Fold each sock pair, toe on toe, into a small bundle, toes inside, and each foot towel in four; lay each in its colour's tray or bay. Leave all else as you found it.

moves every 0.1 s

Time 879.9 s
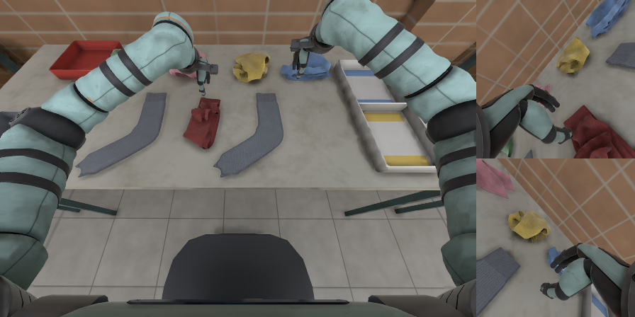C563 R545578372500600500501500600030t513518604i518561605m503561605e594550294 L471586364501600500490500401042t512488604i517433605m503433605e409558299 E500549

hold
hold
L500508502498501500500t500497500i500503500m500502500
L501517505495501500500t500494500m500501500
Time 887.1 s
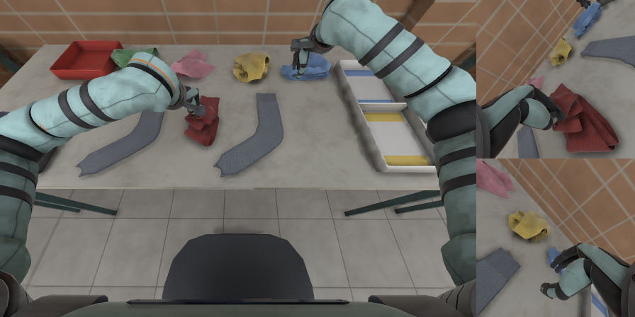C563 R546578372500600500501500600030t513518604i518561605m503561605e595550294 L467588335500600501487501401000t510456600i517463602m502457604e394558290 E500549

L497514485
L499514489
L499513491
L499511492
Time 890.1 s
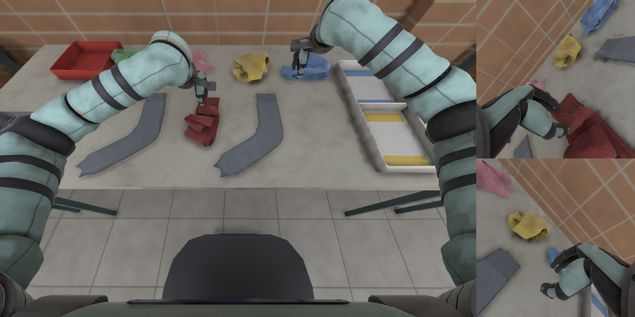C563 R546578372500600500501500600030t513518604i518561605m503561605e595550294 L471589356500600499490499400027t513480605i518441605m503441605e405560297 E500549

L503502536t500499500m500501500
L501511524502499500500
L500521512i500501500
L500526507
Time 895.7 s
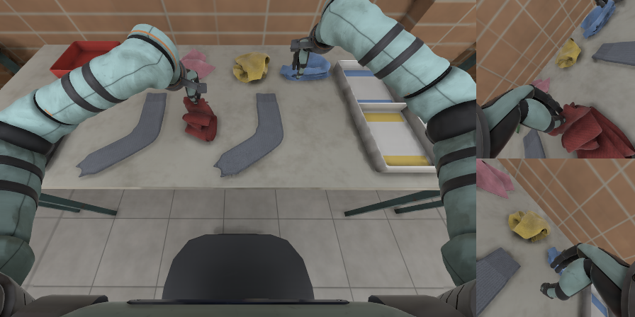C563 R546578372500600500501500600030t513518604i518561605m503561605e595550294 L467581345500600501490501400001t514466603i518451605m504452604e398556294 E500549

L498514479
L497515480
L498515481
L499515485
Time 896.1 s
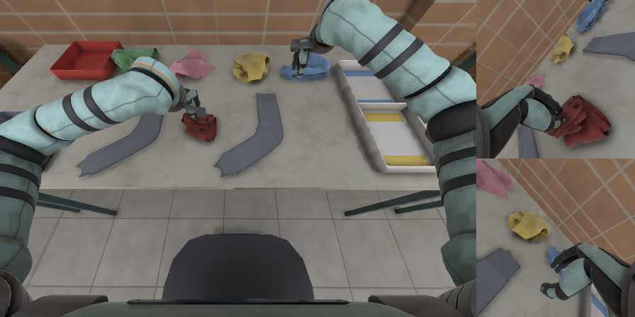C563 R546578372500600500501500600030t513518604i518561605m503561605e595550294 L466588336500600501490501400001t514466603i518451605m504452604e394559290 E500549

L499514489
L498513491
L498511491
L499505494
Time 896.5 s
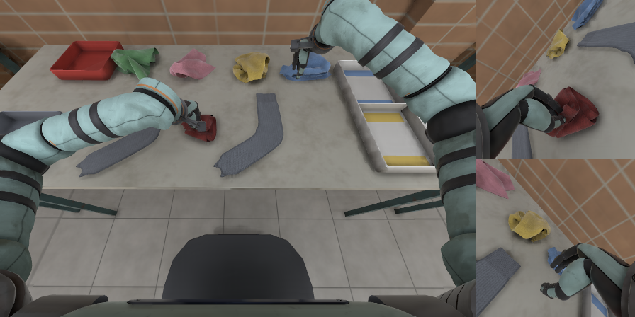C563 R546578372500600500501500600030t513518604i518561605m503561605e595550294 L465595332500600500490500400001t514466603i518451605m504452604e392563287 E500549

L499501497
hold
hold
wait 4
L500498497
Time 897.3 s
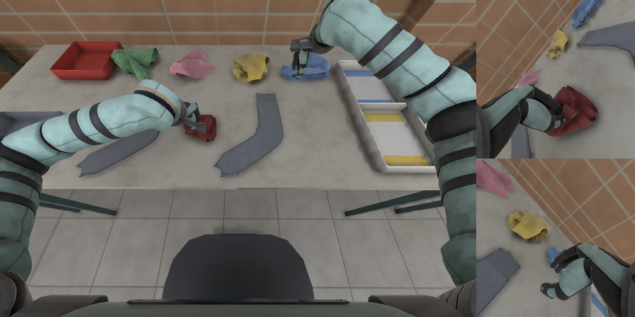C563 R546578372500600500501500600030t513518604i518561605m503561605e595550294 L465595332500600500490500400001t514466603i518451605m504452604e392563287 E500549

L500498495t500493497i499506498m500502499
L499498494t499502500i499500500m500498501
L499498494t499507501i500497501m500496501
L500498495t499512501i500492501m500492501
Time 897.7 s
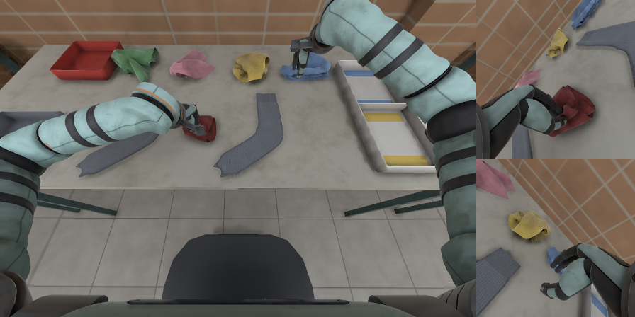C563 R546578372500600500501500600030t513518604i518561605m503561605e595550294 L465595330500600500490500400008t513470604i518450605m504449605e391563287 E500549

L501498495t499508501i500496500m500496500
L501498495t500508500i500494500m500494500
L500498495t500501500i500499500m500499500
L500498495t500506500i500494500m500494500
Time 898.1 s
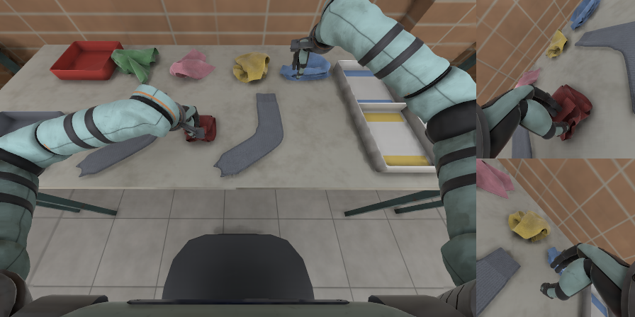C563 R546578372500600500501500600030t513518604i518561605m503561605e595550294 L465595328500600500490500400021t513478604i518444605m504444605e391563286 E500549

L501498495t500507500i500493500m500493500
L500498493
L500497491
L500497491
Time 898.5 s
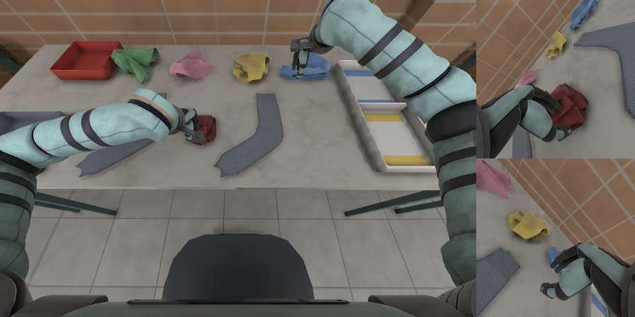C563 R546578372500600500501500600030t513518604i518561605m503561605e595550294 L465595325500600500490500400034t513484604i518437606m504437605e390562286 E500549

L500497491
L500498491
L500496490500501500500
L498486490500507500500
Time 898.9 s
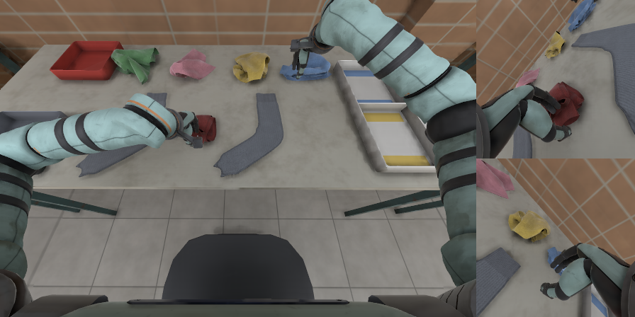C563 R546578372500600500501500600030t513518604i518561605m503561605e595550294 L465593321500600500488500401035t513485604i518437606m504437605e389561286 E500549

L496476490500512500500
L496473490500514500500
L496473491500515500500
L495473492499515500500
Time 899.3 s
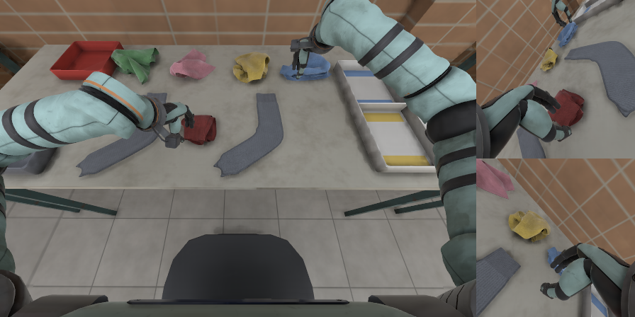C563 R546578373500600500501500600030t513518604i518561605m503561605e595550295 L463583318500600501469501405035t513485604i518437606m504437605e384554282 E500549

L496475493499514500500
L498485496500509500500
hold
L500498499
hold
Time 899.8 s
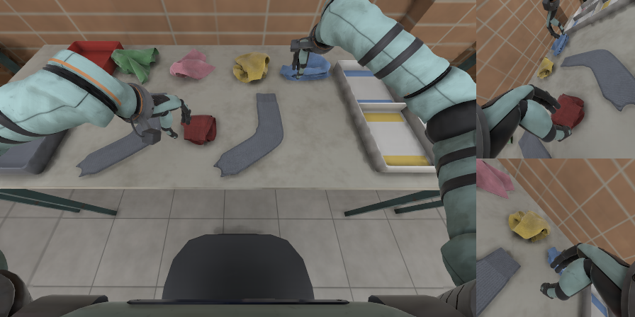C563 R546578373500600500501500600030t513518604i518561605m503561605e595550295 L462577316500600500456500410035t513485604i518437606m504437605e381550280 E500549

R499500499 L502500498500501500500t500499500i500501500m500501500
R491507499t500504500i500498500m500499500 L513509493500507500500
R483514500t500501500i500499500m500498500 L524517489500513500500t500497500i500502500m500503500e515527510
R480518501t500504500i500498500m500499500 L529520487500516500500t500495499i500503499m500501499
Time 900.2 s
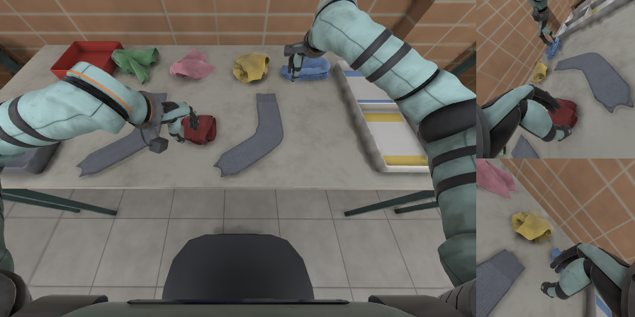C563 R542582373500600500501500600027t513520604i518560605m503560605e592552296 L467581314500600500447500415033t513484604i518438605m504438605e384556282 E500549

R480519501t500500501m500499500 L530519485500516500500t500498500i500503500m500502500
R480519501t500503500i500498500 L530518484500516500500t500498500i500502500m500501500
R479519501t499500500m500498500 L530517484500516499500t501494499i500504499m500503499
R479519501t500503499i500498500m500499500 L530518484500516499500t500501500i500501500m500501500
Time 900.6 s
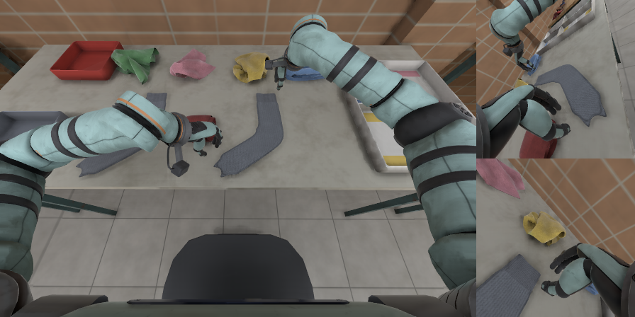C563 R534590374500600500501500600025t513521604i518558605m503559605e585557298 L479589308500600500430500429028t513481604i518441605m504440605e393567286 E500549

R481518502t500499500i500500501m500499500 L528519485500515500500t500495499i500504499m500502499
R487516501 L519517490500509500500t500501501i500499501m500501501
R494514500i500501500 L510514496500503499500t500497500i500501500
R497513499 L507514499t500493499i500504500m500502500
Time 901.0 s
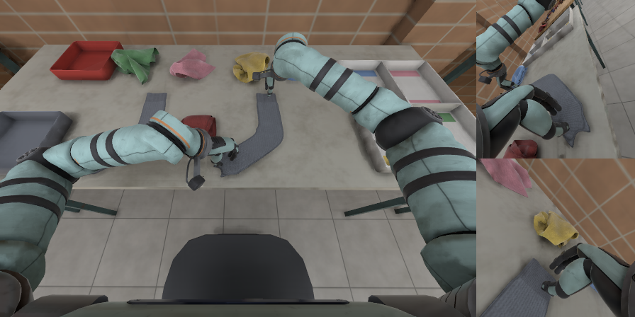C563 R526599375500600500501500600024t513521604i518558606m503558605e580560299 L489598303500600500418500442023t513478604i518443605m504442605e399575287 E500549

R498512498 L505514499t500502500i500499500m500501500e506516494
R499509498 L503510499e503513494
R499506499 L501506499m500499500
R500504499 L499504499
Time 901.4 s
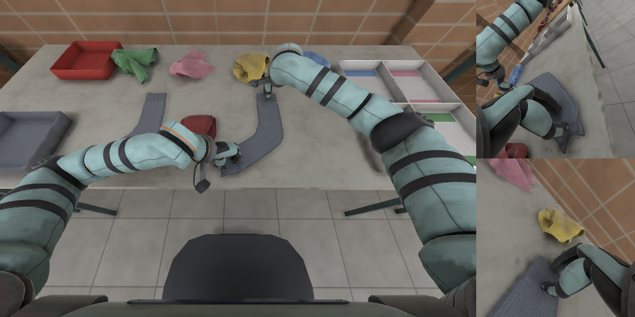C563 R526604375500600500501500600025t513521604i518558605m503558605e579563299 L491603303501600500419500442024t513479604i518442605m504443605e401580285 E500549

R501504499 L499505499
R500502499
Rt500502500i500498500m500498500 Lt500498500i500502500m500502500
R501502498t500505499i500497499m500499500 L501500500t500495500i500503500m500501500
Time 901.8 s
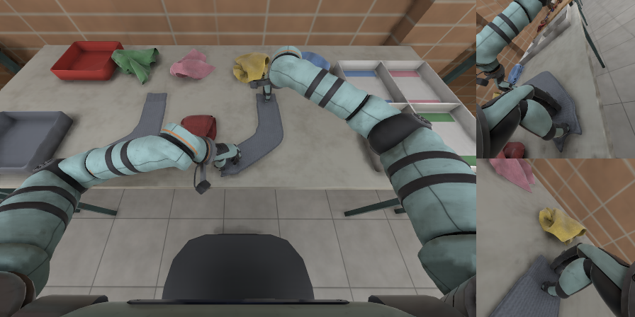C563 R526605376500600501501499600024t513521604i517558605m503558605e579564299 L490605304501600500419500442025t513479604i518442605m504442605e401581284 E500549

R500502497t501511497i500493498m500497499 L501500501t501489497i500507498m500503499
R500502497t501516496i500490498m500496499 L501500501t501484495i500510497m500505498
R500501497 Lm500505499
R500500496i500495499m500497500 L502499500t501492498
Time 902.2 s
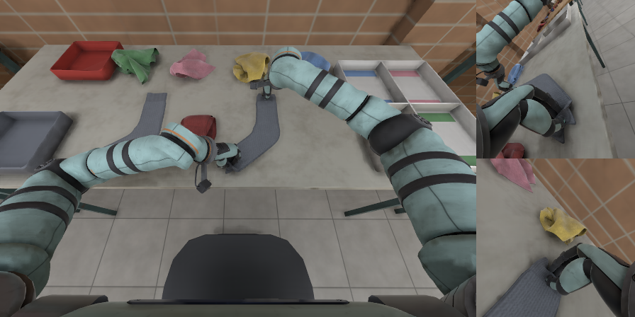C563 R526605375500600500501500600004t514534601i517549603m503553603e579564299 L491605304501600500419500442004t514465600i518451603m504447603e401581284 E500549

Rt500505499i500496499m500497500 L502498500i500504499m500502500
R501500497t500505499i500496499m500497500 L502498500t500496499m500502500
R501500496i500495499 L502498501i500505499m500502500
Rt501506498i500494499m500497500 L502499501t500495499m500502500
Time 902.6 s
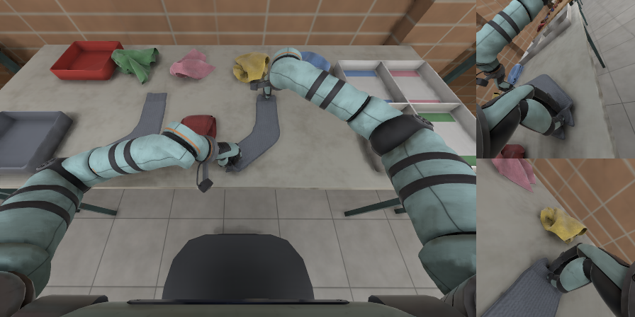C563 R526605374500600500501500600000t514536601i518549603m504550603e580564298 L492605305501600500419500442001t514464601i518451603m504450603e402581285 E500549

R500500497 L502499501i499506499m500502500
R500500497t501507498i499493498 L502499501t500494498m500503499
R500500497m500498500 Lt500493498i499507498
Rt501508497i499493498m500498500 L501499500
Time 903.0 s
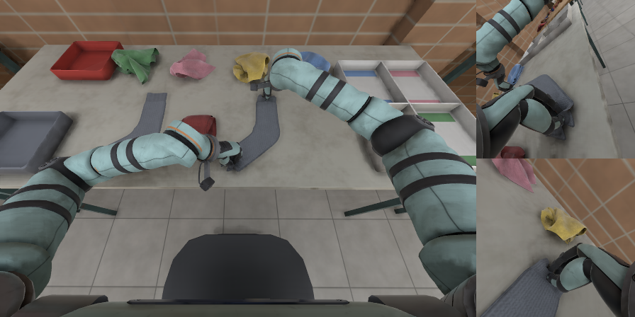C563 R526605373500600500501500600000t513536602i518548604m504548603e580564298 L492605305501600500419500442000t513465602i517452604m504451603e402581286 E500549

R501499498 L501498500m500503500
R501493497i500492497m500498499 L500493499t501492497i500508498
R500486496t501509497i500491497 L500486499
R500481497 L502483499t501491497i500509497m500503499
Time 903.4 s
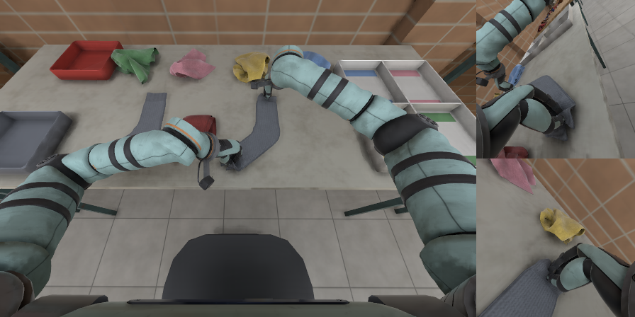C563 R526602372500600500501500600000t513536602i518548604m503546603e581563298 L492602305501600500419500442000t513465602i517452605m504453604e403579287 E500549

R500482497m500498500 L502483499m500503499
R500489498t501509496 L501489499t501490496
Ri499491497 Lm500503499
Rt501510496m500498499 Lt501490496i499509497
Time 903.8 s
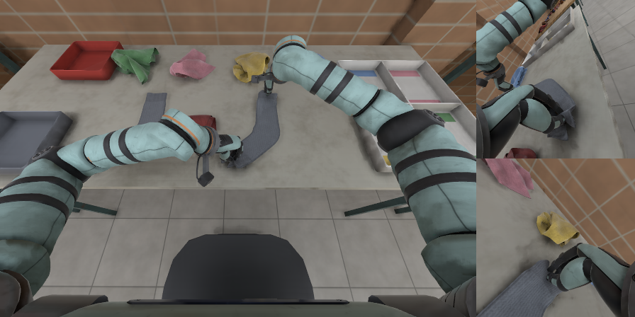C563 R526598372500600500501500600000t513537602i518547605m503546604e581561298 L493598305501600500419500442000t513465602i518452605m503454604e403576289 E500549

R500498499
Ri499491496m500498499
R500493498i499490496 L501493498t501489496i500510496m500503499
R500480497 L501480497
